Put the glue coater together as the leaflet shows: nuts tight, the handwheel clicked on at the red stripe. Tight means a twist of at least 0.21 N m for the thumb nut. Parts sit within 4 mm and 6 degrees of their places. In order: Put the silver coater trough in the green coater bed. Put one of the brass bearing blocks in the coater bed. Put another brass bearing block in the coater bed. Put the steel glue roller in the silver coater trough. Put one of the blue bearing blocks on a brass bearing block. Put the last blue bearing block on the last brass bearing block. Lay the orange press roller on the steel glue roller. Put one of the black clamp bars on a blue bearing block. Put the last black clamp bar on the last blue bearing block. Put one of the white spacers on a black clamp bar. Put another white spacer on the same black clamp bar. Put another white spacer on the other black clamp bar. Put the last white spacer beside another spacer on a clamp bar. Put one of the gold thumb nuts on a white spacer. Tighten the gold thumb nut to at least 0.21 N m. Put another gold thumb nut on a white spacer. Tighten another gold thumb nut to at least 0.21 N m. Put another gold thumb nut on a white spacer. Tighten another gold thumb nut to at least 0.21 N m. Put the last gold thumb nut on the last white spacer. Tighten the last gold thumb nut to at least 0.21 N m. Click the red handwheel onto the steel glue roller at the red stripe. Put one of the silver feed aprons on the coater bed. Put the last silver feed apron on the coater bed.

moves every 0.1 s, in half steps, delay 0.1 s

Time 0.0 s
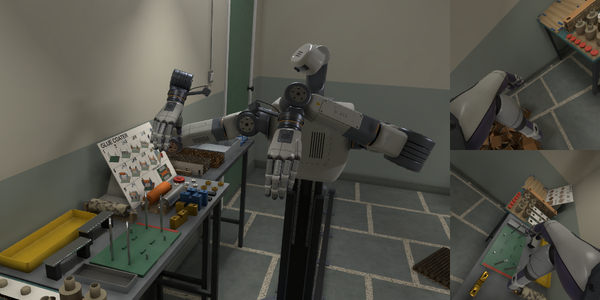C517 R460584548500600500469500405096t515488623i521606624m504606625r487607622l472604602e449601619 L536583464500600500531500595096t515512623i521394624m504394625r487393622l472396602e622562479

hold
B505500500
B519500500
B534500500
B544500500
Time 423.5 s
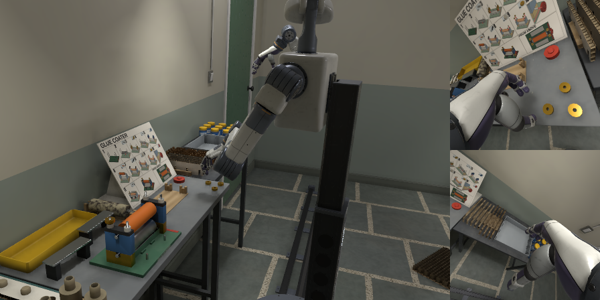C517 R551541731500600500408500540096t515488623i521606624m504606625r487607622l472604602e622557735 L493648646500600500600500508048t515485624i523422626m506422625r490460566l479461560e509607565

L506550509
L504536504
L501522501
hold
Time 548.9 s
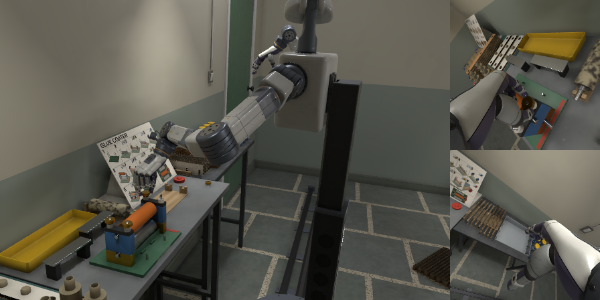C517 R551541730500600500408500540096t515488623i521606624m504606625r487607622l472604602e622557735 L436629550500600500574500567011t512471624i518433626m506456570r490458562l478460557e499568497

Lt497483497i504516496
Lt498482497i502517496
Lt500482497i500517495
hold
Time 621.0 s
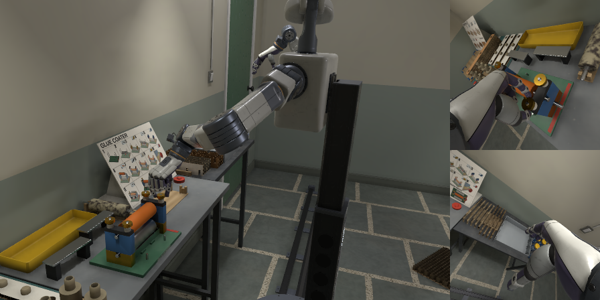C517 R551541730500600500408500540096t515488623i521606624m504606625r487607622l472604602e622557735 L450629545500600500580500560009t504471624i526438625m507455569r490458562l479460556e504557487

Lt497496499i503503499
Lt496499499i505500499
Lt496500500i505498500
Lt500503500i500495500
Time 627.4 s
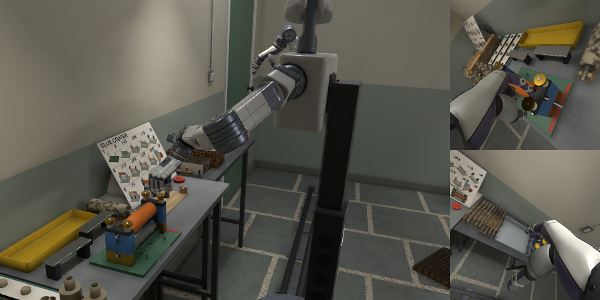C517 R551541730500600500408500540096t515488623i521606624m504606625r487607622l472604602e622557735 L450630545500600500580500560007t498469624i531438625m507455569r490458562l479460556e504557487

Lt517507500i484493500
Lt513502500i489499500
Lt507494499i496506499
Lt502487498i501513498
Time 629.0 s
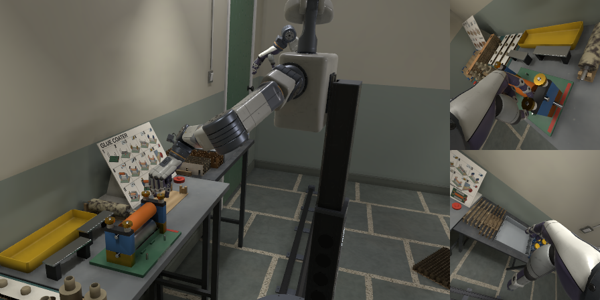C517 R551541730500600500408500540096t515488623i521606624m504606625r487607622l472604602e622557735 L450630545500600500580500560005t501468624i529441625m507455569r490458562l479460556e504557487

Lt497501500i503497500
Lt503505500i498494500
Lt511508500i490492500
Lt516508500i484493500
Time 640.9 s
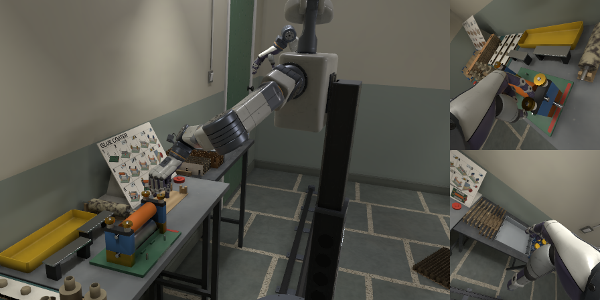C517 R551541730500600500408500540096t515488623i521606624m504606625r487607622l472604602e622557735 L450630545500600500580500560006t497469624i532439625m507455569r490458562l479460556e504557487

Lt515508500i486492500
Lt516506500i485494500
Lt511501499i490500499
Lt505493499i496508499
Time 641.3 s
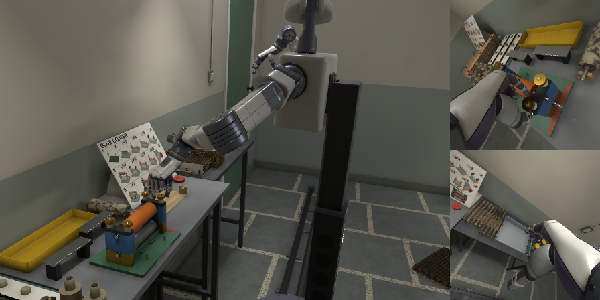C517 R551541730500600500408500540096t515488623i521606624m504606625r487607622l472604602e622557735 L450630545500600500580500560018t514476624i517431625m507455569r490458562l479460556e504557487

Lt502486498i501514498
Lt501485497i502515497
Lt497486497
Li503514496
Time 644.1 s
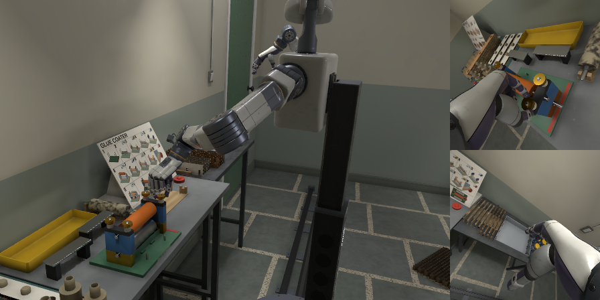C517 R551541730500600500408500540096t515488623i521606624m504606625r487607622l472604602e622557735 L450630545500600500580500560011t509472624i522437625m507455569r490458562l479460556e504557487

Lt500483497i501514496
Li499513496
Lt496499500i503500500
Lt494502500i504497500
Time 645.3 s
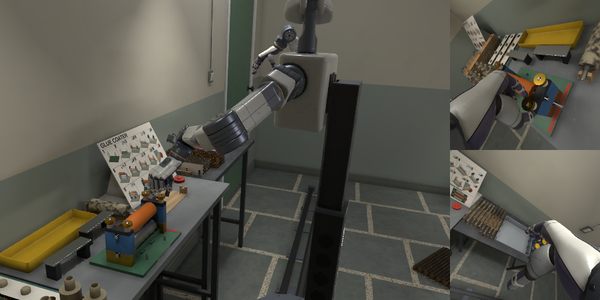C517 R551541730500600500408500540096t515488623i521606624m504606625r487607622l472604602e622557735 L450630545500600500580500560017t516475624i515432625m507455569r490458562l479460556e504557487

Lt498486497i502514497
Lt498486497
Lt497486497i503513496
Lt497485497i504514496
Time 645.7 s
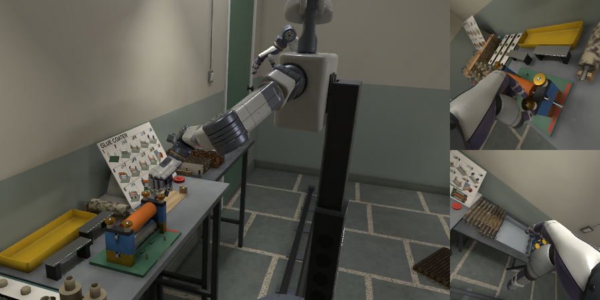C517 R551541730500600500408500540096t515488623i521606624m504606625r487607622l472604602e622557735 L450630545500600500580500560013t514473624i516435625m507455569r490458562l479460556e504557487

Lt496484497i505514496
Lt496483497i505515496
Lt497482497i504516496
Lt499482497
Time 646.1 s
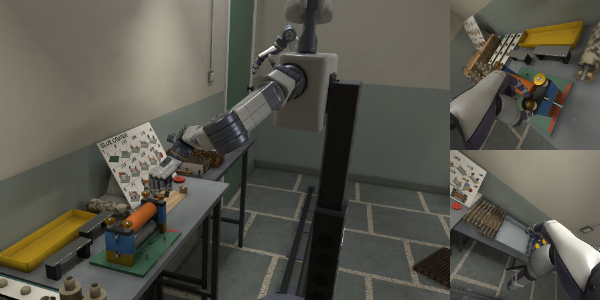C517 R551541730500600500408500540096t515488623i521606624m504606625r487607622l472604602e622557735 L450630545500600500580500560010t507471624i524437625m507455569r490458562l479460556e504557487

Lt500482497i499516496
Lt495495499i503503499
Lt494498499i505501499
Lt494500499i505499499
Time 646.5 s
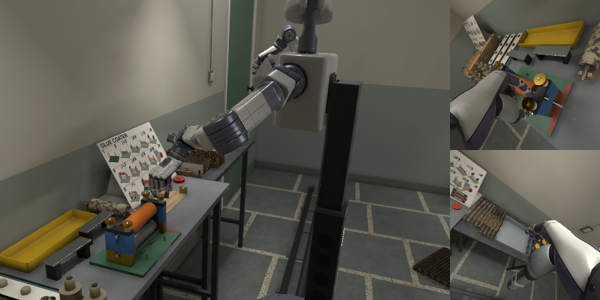C517 R551541730500600500408500540096t515488623i521606624m504606625r487607622l472604602e622557735 L450630545500600500580500560006t500468624i530440625m507455569r490458562l479460556e504557487

Lt498502500i501497500
Lt505506500i494493500
Lt513508500i487492500
Lt517507500i485493500
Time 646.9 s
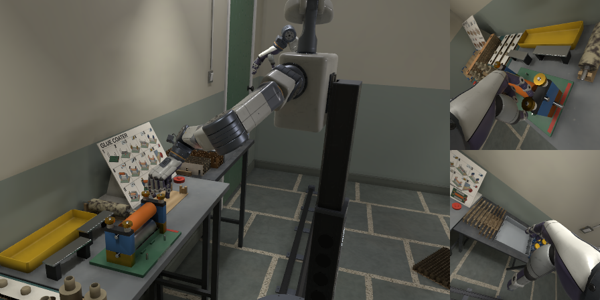C517 R551541730500600500408500540096t515488623i521606624m504606625r487607622l472604602e622557735 L450630545500600500580500560013t504473624i525434625m507455569r490458562l479460556e504557487

Lt513502499i490498500
Lt507494498i496506499
Lt502487498i500513498
Lt501485497i502515497
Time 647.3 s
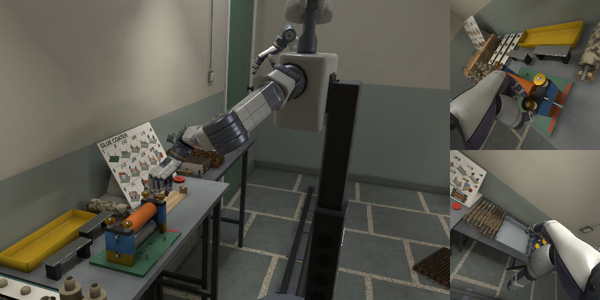C517 R551541730500600500408500540096t515488623i521606624m504606625r487607622l472604602e622557735 L450630545500600500580500560013t516474623i515435625m507455569r490458562l479460556e504557487

Lt498487497i502513497
Lt497487497i502513496
Lt497486497i503514496
Lt496486497i504514496
Lt496485497i505514496
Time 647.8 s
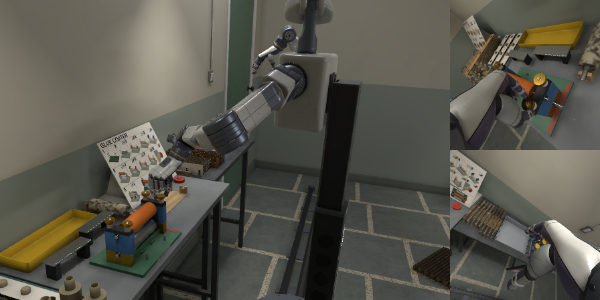C517 R551541730500600500408500540096t515488623i521606624m504606625r487607622l472604602e622557735 L450630545500600500580500560012t515473624i517435625m507455569r490458562l479460556e504557487

Lt495484497i504515496
Lt496483496i503515495
Lt496483496i501515495
Lt497483496i500515495
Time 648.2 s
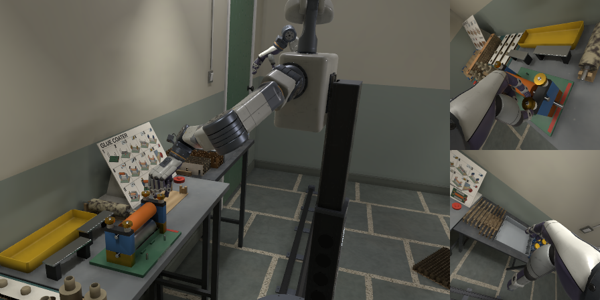C517 R551541730500600500408500540096t515488623i521606624m504606625r487607622l472604602e622557735 L450630545500600500580500561011t511472625i524436625m507455569r490458562l479460556e504557487

L497502500500502500500t498488498i499511497
L499502499t495495499i502504499
Lt492500499i504497500
Lt494501499i503496500
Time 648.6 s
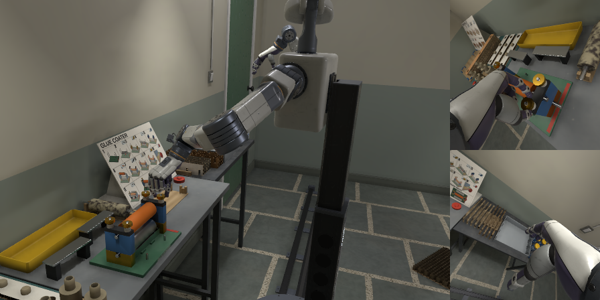C517 R551541731500600500408500540096t515488623i521606624m504606625r487607622l472604602e622557735 L450630545500600501580500560009t506472625i527439625m507455569r490458562l479460556e504557487

Lt500503499i497494500
Lt508505500i491494500
Lt512505500i488495500
L500500503t499500500i501500500
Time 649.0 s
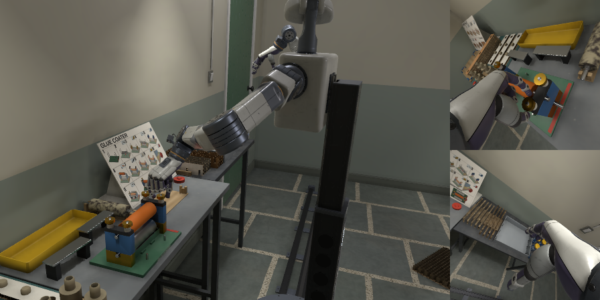C517 R551541730500600500408500540096t515488623i521606624m504606625r487607622l472604602e622557735 L450630544500600500580500560017t507476624i522432625m507455569r490458562l479460556e504557487

Lt500499500i499500500m500501502r500500501
Lt504500500i496499500m499501505r500501504l500501503
hold
Lt505502500i497498500m500500503l500501503
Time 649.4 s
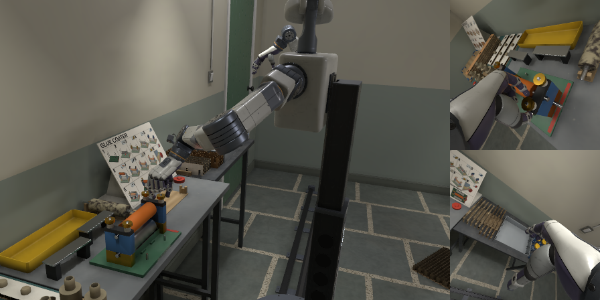C517 R551541730500600500408500540096t515488623i521606624m504606625r487607622l472604602e622557735 L450630545500600500580500560017t512476624i518430625m506456572r490459565l479460558e504557487

Lt502507501i500492502m500500509
Lt501518502i501480502m499494527
Lt501525501i504472500m499469546
Lt501525498i504478498m499447540
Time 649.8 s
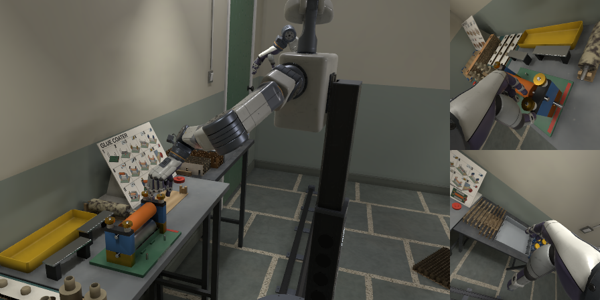C517 R551541730500600500408500540096t515488623i521606624m504606625r487607622l472604602e622557735 L450630545500600500580500560039t515489626i517415627m505455593r490459566l479461560e504557487

Lt500517497i505486497m501452522
Lt500511497i504493498m501465507
Lm501483500
hold
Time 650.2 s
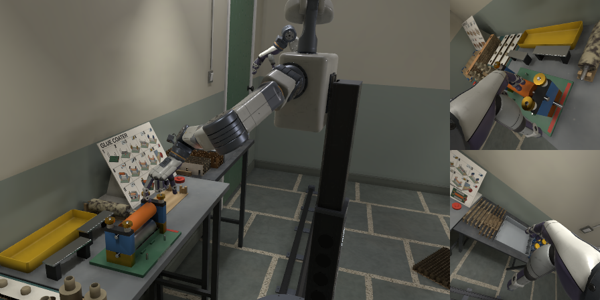C517 R551541730500600500408500540096t515488623i521606624m504606625r487607622l472604602e622557735 L450630545500600500580500560096t515511623i523395624m506401625r490459566l479461560e504557487

hold
Li500499500
hold
Lt500483502i500515501m500511500
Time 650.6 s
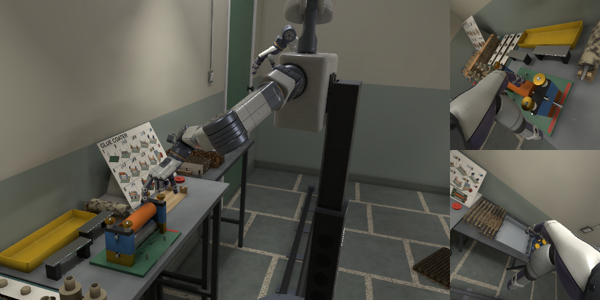C517 R551541730500600500408500540096t515488623i521606624m504606625r487607622l472604602e622557735 L450630545500600500580500560096t515512623i524394624m506394625r490459566l479461560e504557487

L500504500t500482502i500512501m500512500
Lt500485501i500512500m500512500
Lt500488500i500511500m500512500
Lt499487500i500512500m500512500
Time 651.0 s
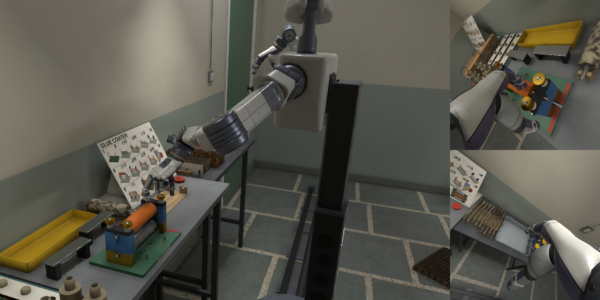C517 R551541730500600500408500540096t515488623i521606624m504606625r487607622l472604602e622557735 L450631545500600500580500560071t516495625i524409625m506407625r490459566l479461560e504557487

Lt499486500i500512500m500512500
L500502500t500489500i500512500m500512500
Lt500491500i500512500m500512500
Lt500491500i500512500m500512500
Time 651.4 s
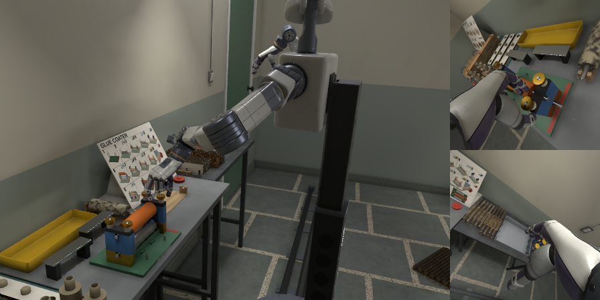C517 R551541730500600500408500540096t515488623i521606624m504606625r487607622l472604602e622557735 L450631545500600500580500560040t515479625i524425626m506423626r490459566l479461560e504557488

Lt500490500i500512500m500512500
Lt500495500i500505500m500506500
Lt501494498i500501499m500500499r500500499l500500499
Lt502482494i499506497m500504497r500500497l500500497
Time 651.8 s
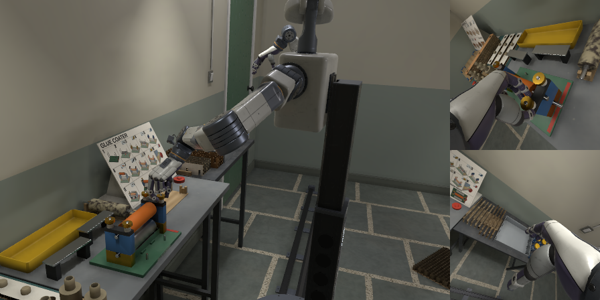C517 R551541730500600500408500540096t515488623i521606624m504606625r487607622l472604602e622557735 L450631545500600500580500560024t515474625i524435626m506434626r490459566l479461560e504557488

Lt503471488i498512495m500510494l501500497
L499498499t504471488i498514495m499511495r500500497
L499498499500504500500t504469487i498517494m499514494r500500497l501499497
L497498500500510500500m499514495
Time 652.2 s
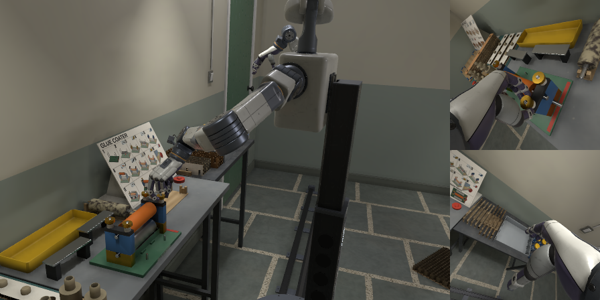C517 R551541730500600500408500540096t515488623i521606624m504606625r487607622l472604602e622557735 L450631545500600501580499560020t515470624i524435625m506435624r490459563l480461557e504557487

L497496500500516500500i497518494m500513495r500500497l500500498
L499496501500520500500r500500497l500500498
L499498501500520500500
L499498501501520501500r500499497l500499498
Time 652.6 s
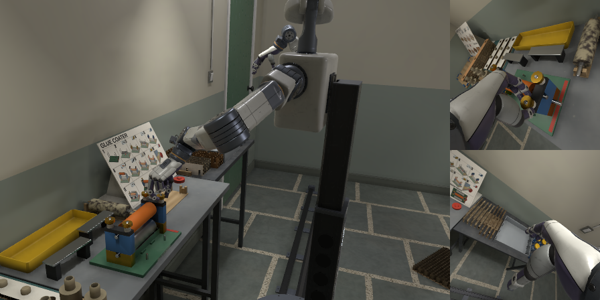C517 R551541730500600500408500540096t515488623i521606624m504606625r487607622l472604602e622557735 L450631545501600500587499550020t516471624i524435625m506437624r490459559l479460553e505554486

L500498503501520501500
L500498503500520500500
L500498503500520500500t499469488r500499499l500499499
L500498503500520500500
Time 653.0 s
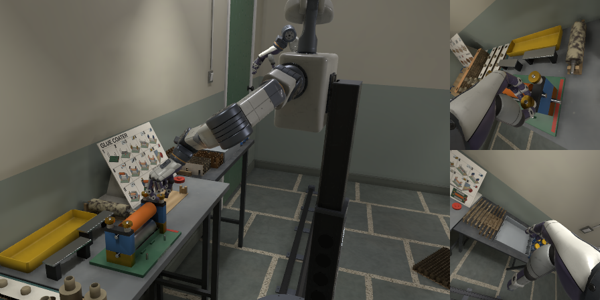C517 R551541730500600500408500540096t515488623i521606624m504606625r487607622l472604602e622557735 L450631544501600500593499538020t519471624i523434625m505437624r490459557l479459552e507551484

L500498503500518500500
L500498503500512500500t497470487m501510496r499499499l500499500
L499498504501508501500
L499498504501508501500t495470487m501511495
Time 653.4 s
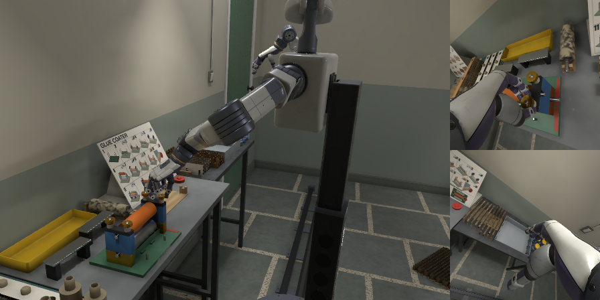C517 R551541730500600500408500540096t515488623i521606624m504606625r487607622l472604602e622557735 L450631544500600500596500528019t519470624i524434625m505437624r490457556l479458551e508549483

L499498504500508500500
L499498504500508500500
L499498504500508500500
L499498504500508500500t494470487
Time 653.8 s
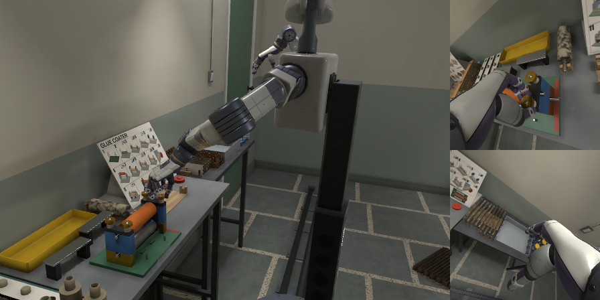C517 R551541730500600500408500540096t515488623i521606624m504606625r487607622l472604602e622557735 L450631544500600500597500523019t519470624i524435625m506437624r489457556l478458551e508547482

L499498504500508500500
L499498504501508501500
L499498504501508501500
L499498504500508500500t494470487
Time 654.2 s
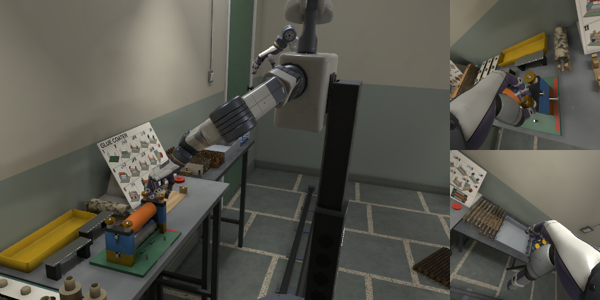C517 R551541730500600500408500540096t515488623i521606624m504606625r487607622l472604602e622557735 L450631544500600500598500519019t518470624i524435625m506437624r489457556l478458551e508546482

L499498504500508500500
L499498504500508500500
L499498504500508500500t493470487
L499498504501508499500
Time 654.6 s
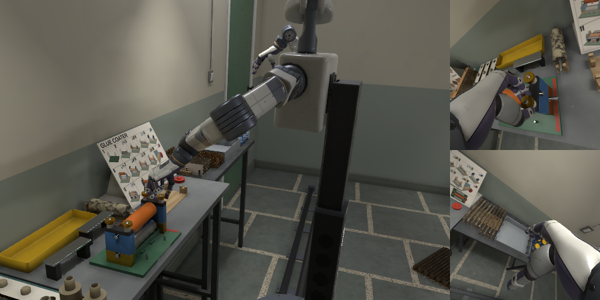C517 R551541730500600500408500540096t515488623i521606624m504606625r487607622l472604602e622557735 L450631544500600500599500514019t517470624i524435625m506437624r489457556l478458551e509545481

L500498503501508499500
L499500501500500500500
hold
hold
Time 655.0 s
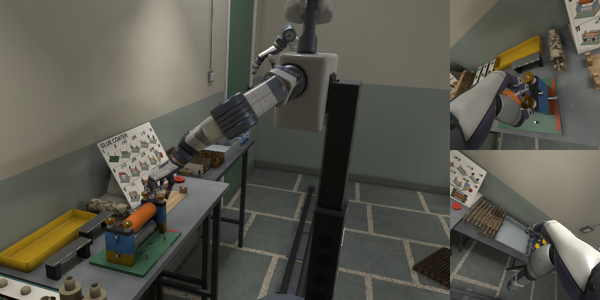C517 R551541730500600500408500540096t515488623i521606624m504606625r487607622l472604602e622557735 L450631545500600500599500513019t515470624i524435625m506437624r489457556l478458551e509545481

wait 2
Lt498476491i498515495m500509496
Lt498491498i499506499m500504499
Lt500501500i500499500m500499500
Lt500503500i500497500m500497500
Lt499504500i500495500m500495500
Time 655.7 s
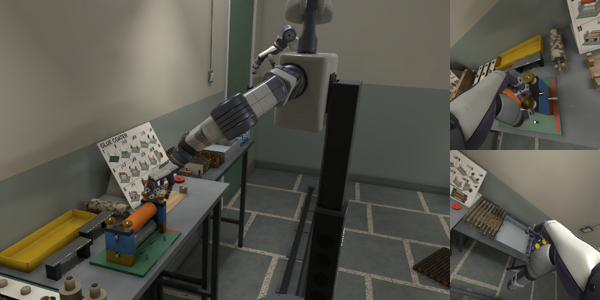C517 R551541730500600500408500540096t515488623i521606624m504606625r487607622l472604602e622557735 L450631544500600500599500513023t515473624i524433625m505436624r489457556l478458551e509545481

L501500501t499508500i499492500m501490501r500500503l500500502
Li499495500m501491501r500501504l501502505
Lt500504500m501496501r501503505l501503505
Lr500502505l501502505
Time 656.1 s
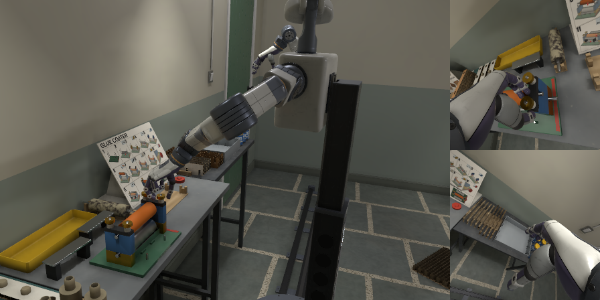C517 R551541730500600500408500540096t515488623i521606624m504606625r487607622l472604602e622557735 L450631545500600500599500513039t514480624i524426625m506426625r490458559l479459554e509545481

Lt501500500m500501500r500499503l500500503
Lr500499503l500500502
L500492500r500500502l500500502
L500482500r500501502
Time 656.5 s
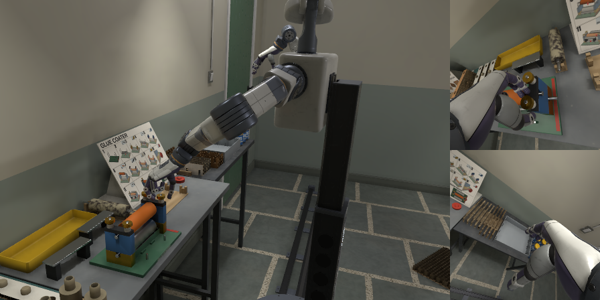C517 R551541730500600500408500540096t515488623i521606624m504606625r487607622l472604602e622557735 L450631545500600500599500513039t515480624i523426625m506427625r490459564l479460558e509545481

L500474500
L500468500
L500466500
L500470500r500500501
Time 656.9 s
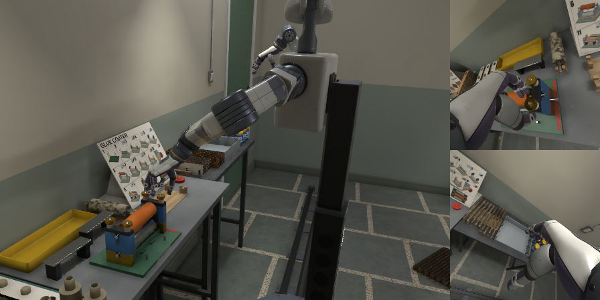C517 R551541730500600500408500540096t515488623i521606624m504606625r487607622l472604602e622557735 L450625545500600500599500513039t515480624i523426625m506427625r490459565l479460560e510541480

L500482500
L500492500
hold
Ll500501500
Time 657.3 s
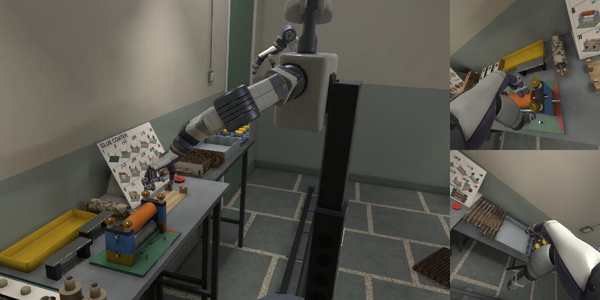C517 R551541730500600500408500540096t515488623i521606624m504606625r487607622l472604602e622557735 L450622545500600500599500513039t515480624i523426625m506427625r490459566l479460560e510539480

L501500501t500505500i500495500m500495500
L501496516500498500500t500515500i500484500m500484500
L504492535501494501500
L505488554504492501500i500491500
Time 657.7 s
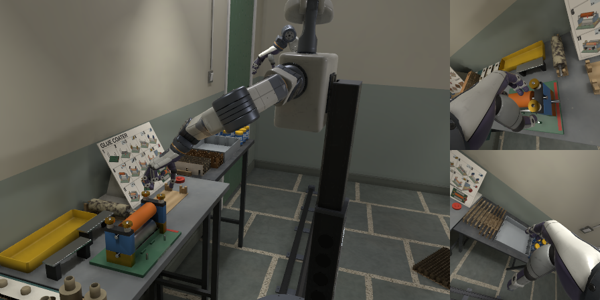C517 R551541730500600500408500540096t515488623i521606624m504606625r487607622l472604602e622557735 L451621548500600500599500515063t515492624i524413626m506414626r490459566l479461560e509542481

L506486567504492501500
L508486579504490501500
L507488591506488503500
L505492599506486503500
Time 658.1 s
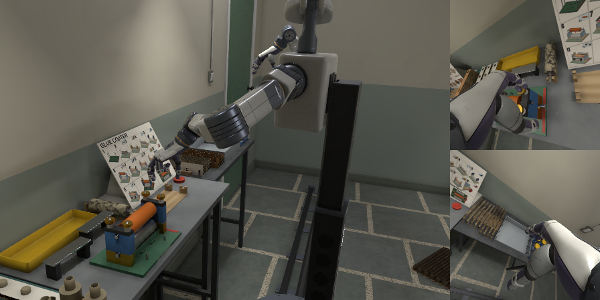C517 R551541730500600500408500540096t515488623i521606624m504606625r487607622l472604602e622557735 L452618564498600504598501522069t515495624i524411626m506411625r490459566l479461560e502557489

L502496602506486503500e451588584
L500502603506488503500e452580594
L497506603506488503500e458572600
L499506605506488503500
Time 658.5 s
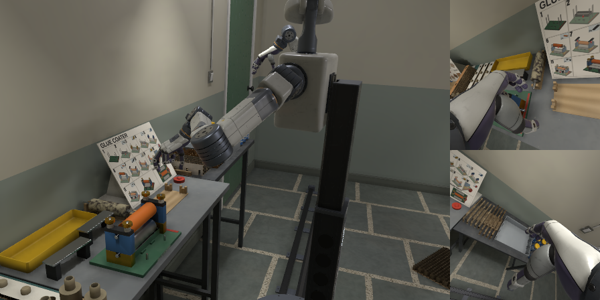C517 R551541730500600500408500540096t515488623i521606624m504606625r487607622l472604602e622557735 L452618586496600508595501531069t515495624i524411626m506411625r490459566l479461560e493575508

L500504603506488503500
L502506605506486503500
L502506605506486503500
L502506605506486503500e483528612
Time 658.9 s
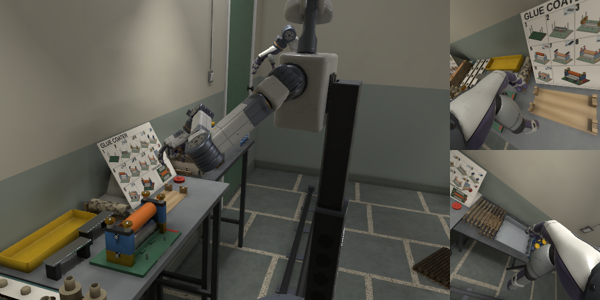C517 R551541730500600500408500540096t515488623i521606624m504606625r487607622l472604602e622557735 L452619608493599512591502540069t515495624i524411626m506411625r490459566l479461560e488586531

L503504603506488503500e487518607
L503504600507488504500e495516603
L504506602507488504500e500514606
L500506600506486503500e504506605
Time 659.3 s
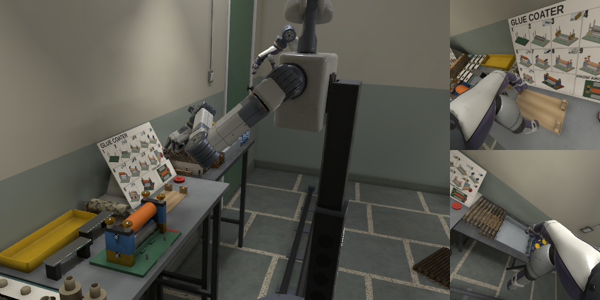C517 R551541730500600500408500540096t515488623i521606624m504606625r487607622l472604602e622557735 L453620630489598515587502549069t515495624i524411626m506411625r490459566l479461560e486589554

L499506602506486503500e510500605
L497508600506488503500e514496601
L499508599507488504500e517490598
L498508592507488504500
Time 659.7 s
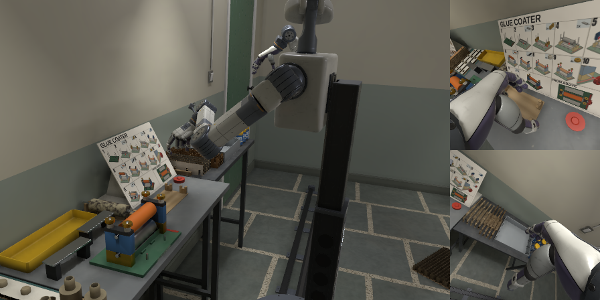C517 R551541730500600500408500540096t515488623i521606624m504606625r487607622l472604602e622557735 L452622651486597518582501557069t515495624i524411626m506411625r490459566l479461560e489588576

L496510582506490503500
L494512568504492501500e512476567
L491512554504492501500e501470552
L491510539504494501500e498472538
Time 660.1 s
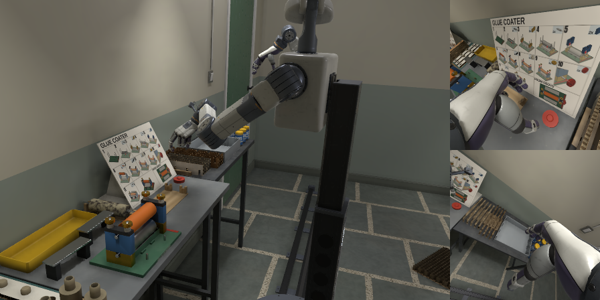C517 R551541730500600500408500540096t515488623i521606624m504606625r487607622l472604602e622557735 L451624667483597520578501563069t515495624i524411626m506411625r490459566l479461560e491583591

L494508528e501480527
L497504514e500488514
hold
hold
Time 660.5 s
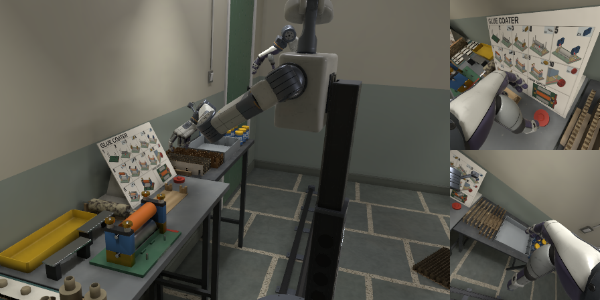C517 R551541730500600500408500540096t515488623i521606624m504606625r487607622l472604602e622557735 L450625671483596521577500564069t515495624i524411626m506411625r490459566l479461560e492580595

hold
L500500500
hold
R500502500 L500502500
R500512500e500512500 L500512500500498500500e500512500
R500528500e500528500 L500528500e500528500
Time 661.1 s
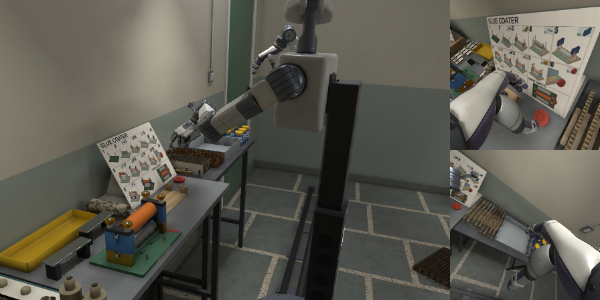C517 R551541730500600500408500540096t515488623i521606624m504606625r487607622l472604602e622558735 L450625671483596521577500564069t515495624i524411626m506411625r490459566l479461560e492581595

R500542500e500542500 L500542500e500542500
R499550501e500550497 L499550501e501548499
R499556501e499558496 L499556501e504550499
R500550500e500550497 L500550500e501546499
